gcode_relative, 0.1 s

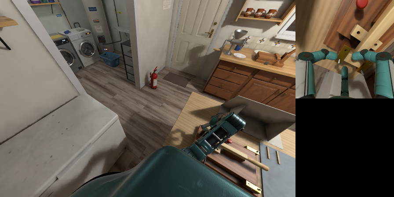R -111 -515 136, 0 0 -100, -2 100 0, 40, tips 0 -29 136, 25 14 136, -24 14 136. Base. Head -56 48. Camera 74 -66 749, 37 -55 -74, -83 -56 0

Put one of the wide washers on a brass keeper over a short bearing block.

G91 G1 X0.1 Y0.1 Z12.1
